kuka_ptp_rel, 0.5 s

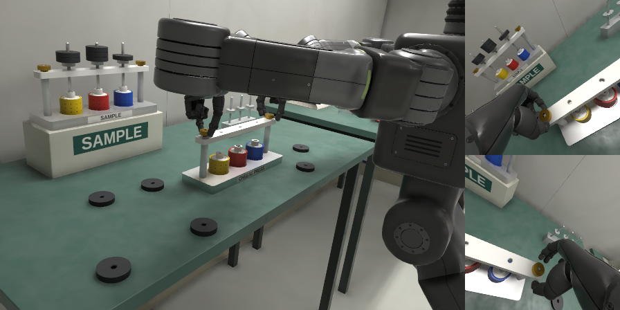R joints 92 40 -90 119 53 -91 91, 466 -132 996, 1 -1 -100, 98 -20 1, 46, tips 15 16 124, 23 77 125, 7 78 125, -10 40 66, -21 39 59. L joints 98 49 -96 121 57 -75 75, 467 162 1002, 0 0 -100, -100 2 0, 12, tips 10 -28 124, 19 -64 126, 7 -45 69, -10 -42 61, -21 -41 55. Torso joints 310. Base. Camera -119 847 1272, 55 -76 -35, -79 -61 9

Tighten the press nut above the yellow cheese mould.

R: GRIP(45.6)
L: GRIP(0.0)
L: SET_thumb({thumb_x -5.0, thumb_y -4.3, thumb_z 1.1})
L: SET_index({index_x 3.7, index_y 3.8, index_z 0.6})
